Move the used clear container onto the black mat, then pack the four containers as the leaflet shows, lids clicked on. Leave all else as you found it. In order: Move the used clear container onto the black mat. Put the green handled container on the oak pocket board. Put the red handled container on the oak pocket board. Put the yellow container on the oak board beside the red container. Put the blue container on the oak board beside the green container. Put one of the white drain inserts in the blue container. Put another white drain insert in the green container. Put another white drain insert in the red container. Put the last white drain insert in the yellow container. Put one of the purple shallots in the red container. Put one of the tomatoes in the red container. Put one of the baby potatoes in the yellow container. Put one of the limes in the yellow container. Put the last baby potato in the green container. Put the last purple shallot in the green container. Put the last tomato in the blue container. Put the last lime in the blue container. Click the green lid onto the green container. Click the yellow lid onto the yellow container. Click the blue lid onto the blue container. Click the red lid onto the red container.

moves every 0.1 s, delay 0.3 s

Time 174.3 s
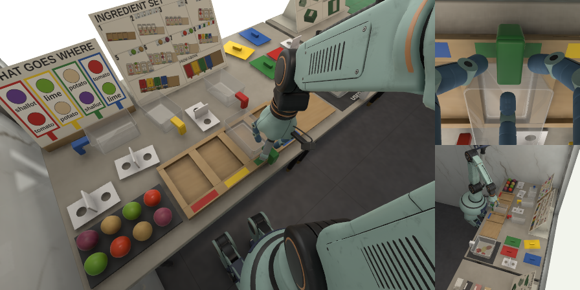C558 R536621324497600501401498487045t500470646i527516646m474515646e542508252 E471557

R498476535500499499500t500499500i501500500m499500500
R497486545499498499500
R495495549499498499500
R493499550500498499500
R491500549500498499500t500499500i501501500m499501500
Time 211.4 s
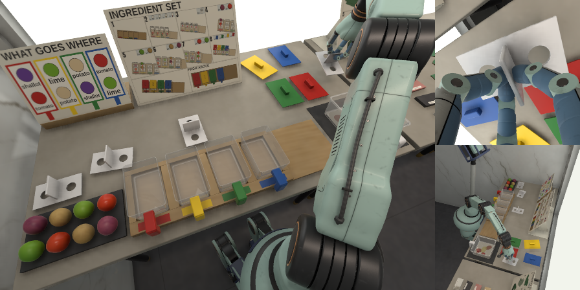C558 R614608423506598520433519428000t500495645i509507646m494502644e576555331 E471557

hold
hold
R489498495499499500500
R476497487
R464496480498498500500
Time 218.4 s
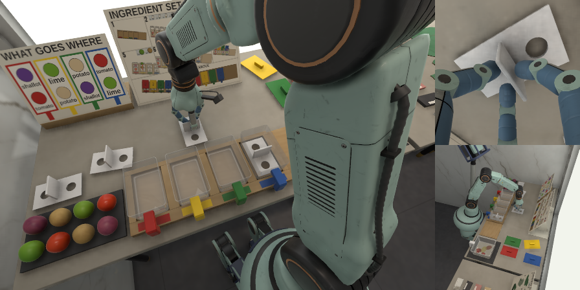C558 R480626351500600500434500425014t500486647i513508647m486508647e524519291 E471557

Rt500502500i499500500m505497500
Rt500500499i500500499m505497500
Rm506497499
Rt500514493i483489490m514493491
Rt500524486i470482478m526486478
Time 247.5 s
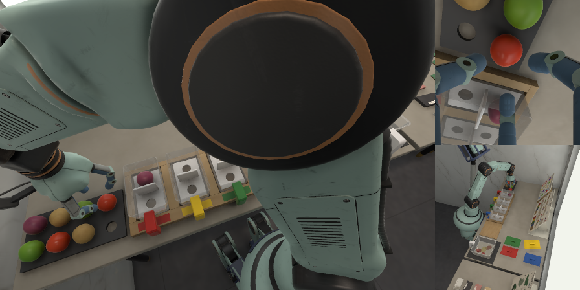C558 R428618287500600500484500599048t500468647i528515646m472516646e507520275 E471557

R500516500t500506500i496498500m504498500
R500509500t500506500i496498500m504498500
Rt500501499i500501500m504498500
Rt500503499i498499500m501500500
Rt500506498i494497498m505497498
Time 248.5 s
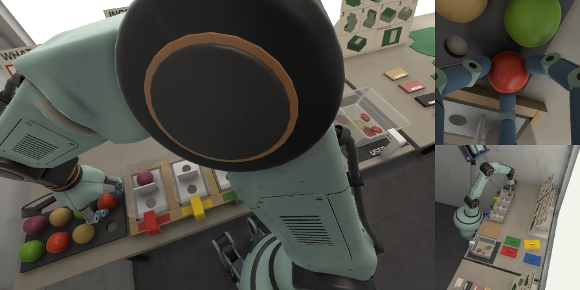C558 R429628287500600500484500599037t500474647i524514646m478513646e503522276 E471557

R500462499
R500456498t500506498i494495498m506496498
R499462499i494496498m505497498
R499473500
R500487500i492495497m506496497
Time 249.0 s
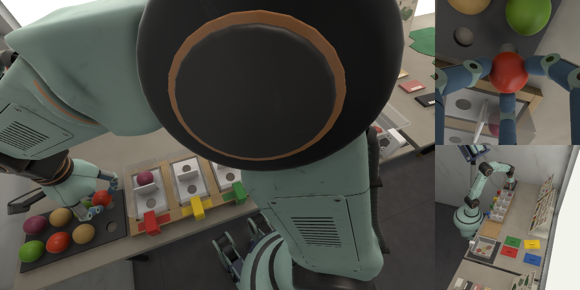C558 R429616287500600500484500599036t500474647i524514646m478513646e509519274 E471557

R500496499t500505498i494496498m504497498
hold
Ri495496498
R502500501
R512500502500498500500
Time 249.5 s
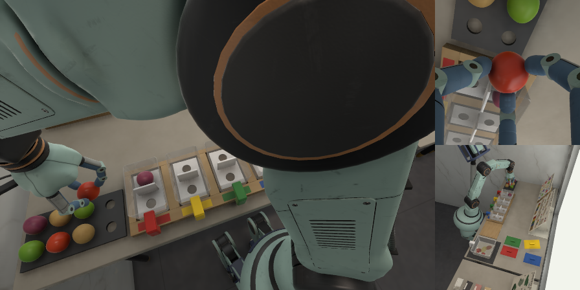C558 R429606286500600500484500599037t500474647i524514646m478513646e511518274 E471557

R524501502500495500500
R536502503500493500500
R544503503500492500500
R548505503500491500500t500506498i494495497m506497498
R544508501500492499500i493494497m507496498
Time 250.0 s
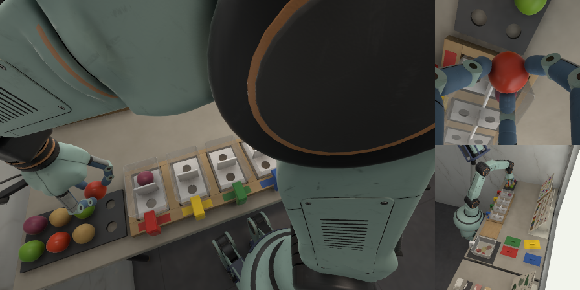C558 R436606287500600500479500598037t500474647i524514646m477513646e519514273 E471557

R529519500500495499500t500507498i492494497m508496497
R511528499
R502526499
R500519499t500505498i494496498m505497498
R500509500t500502499i498499499m502499499
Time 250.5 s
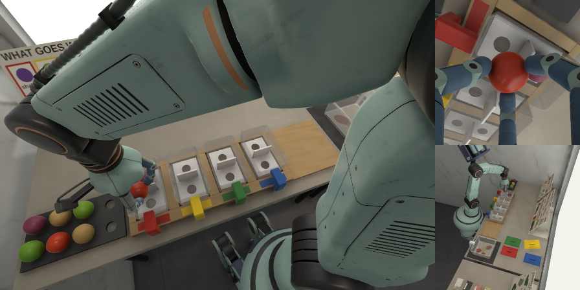C558 R457613288499600500467500594037t500474647i524513646m478513646e531511272 E471557

R500503500t500498500i501500500m499500500
Rt500496500i503502500m497501500
Rm497501500
hold
Rt500496501i503501500m498501500
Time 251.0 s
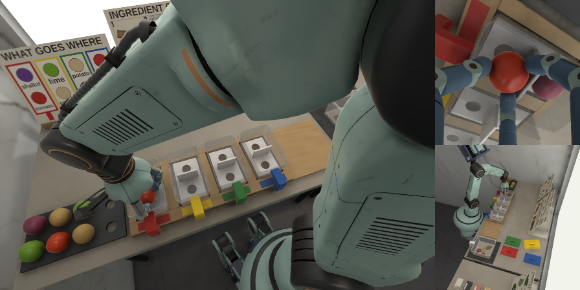C558 R457620288500600500467500594038t500474646i525514646m477514646e529512272 E471557

hold
Rt500495501i504501500m497502500
Ri504502501m497502501
Rt500494501i505502501
Rt500494501
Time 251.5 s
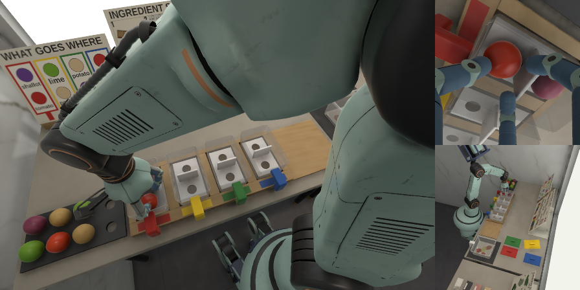C558 R457620288500600500467500594041t500473646i526515645m475515646e529512272 E471557

Rt500493502i506502502m497501501
R500499498
R499489497t500493502
R495478493t500493501i506502501
R486476482500502500500i500500499m501500500
R477481471500504500500t500499499i497499499
R472490465500505500500t500502500m501500500
R468497465499505500500t500503499i498500500m499500500
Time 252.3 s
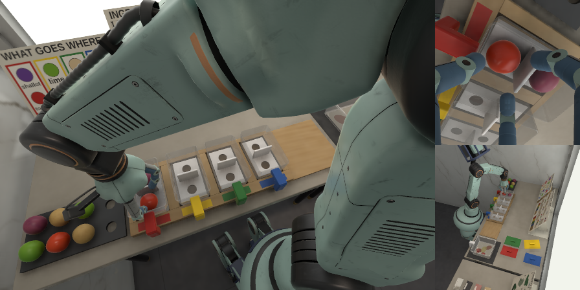C558 R454612284500600500468500595052t500465647i531516647m473516647e531511271 E471557

R463500472499505500500t500502500
R457501481499506500500
R454503491499506500500
R457505498500505501500
R468510501500504501500
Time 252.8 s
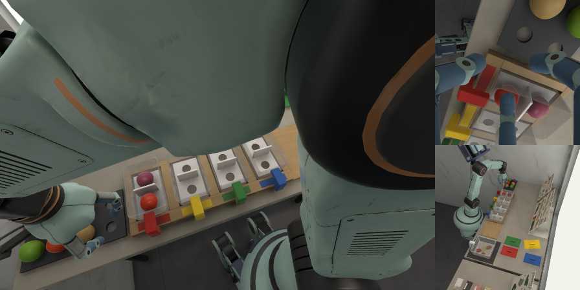C558 R435610268501600500478500598048t500468647i528516646m473516647e515515269 E471557

R481513501
R492509501500501501500
R498503500
hold
hold
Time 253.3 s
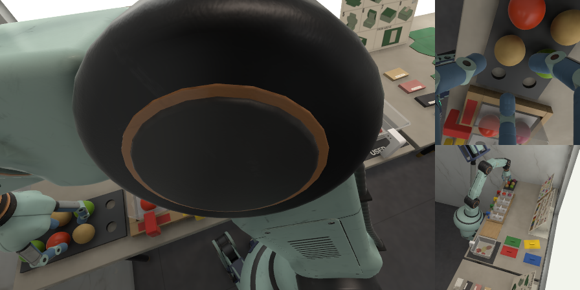C558 R420614267501600500484500599048t500468647i528516646m473516647e501522269 E471557

R500509501
R500519503
R501524503
R501524502t500506500i496498500m504497500
R501521501
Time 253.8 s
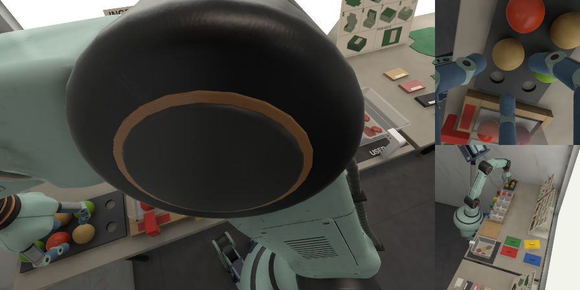C558 R420619268500600500484500599048t500468647i528516646m473516647e500523269 E471557

R500516500t500506500i496498500m505498500
R501509500t500506500i496498500m505498500
Rt500501499i496498500m502499500
R500502501t500504498i496498498m504497498
Rt500508497i492495497m508495497
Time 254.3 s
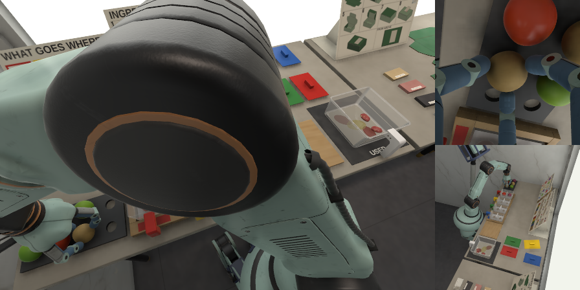C558 R420628268500600500484500599039t500472647i525514647m477514647e497525270 E471557

Rt500509497m508495496
Rm508496497
Ri492496497
hold
R500500501
R500489500
R501475500
R500461500
R499455500
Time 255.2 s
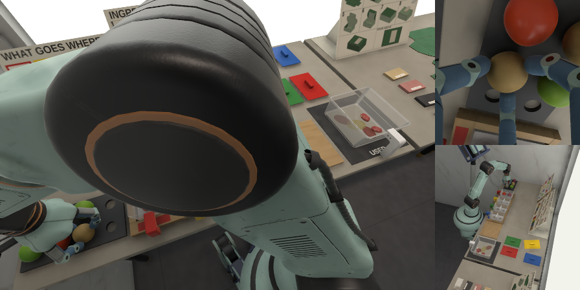C558 R420627268500600500484500599038t500473647i524514646m477513646e498524270 E471557

R499462500
R500474500i492495497m507494497
R500487500
R500496500
hold
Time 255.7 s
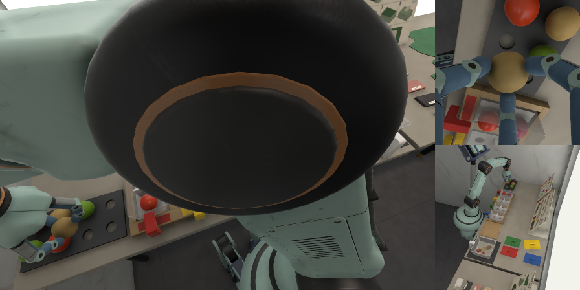C558 R420608268500600500484500599038t500473647i524514646m477513646e504520269 E471557

R500500500
R502500500
R512499502500499500500
R525498504500498500500
R537496505500498500500
R545497504500497500500
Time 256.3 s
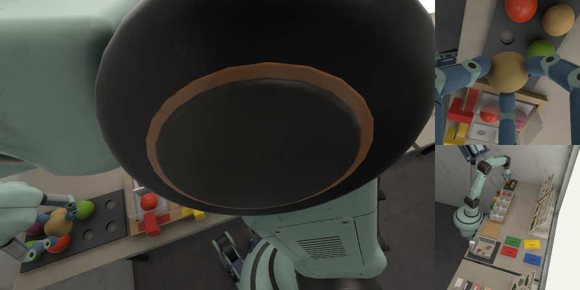C558 R421606268500600500484500599038t500473647i523514646m477513646e506519269 E471557

R549499506500496500500
R549500510500496499500i493494497m508495497
R548500515500497499500
R547499519500497499500
R545499524500497499500
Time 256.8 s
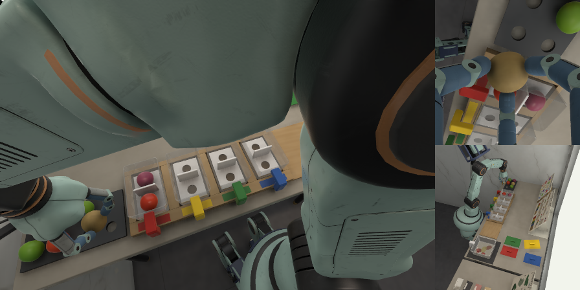C558 R443605271499600500478500598038t500473647i523514646m477513646e528511270 E471557

R544499529500497499500
R540499531500497499500
R537501532500497499500
R535505532501497499500
R532511530501497499500
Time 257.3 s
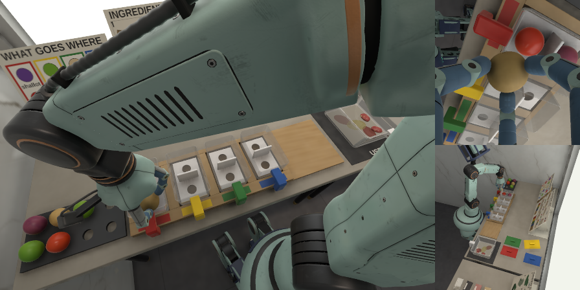C558 R469605284499600500472500596038t500473647i524514646m477513646e549508267 E471557

R519523519
R506533507
R499529501
R499520500t500506498i494496498m506496498
R500510500t500502499i498499499m502499499
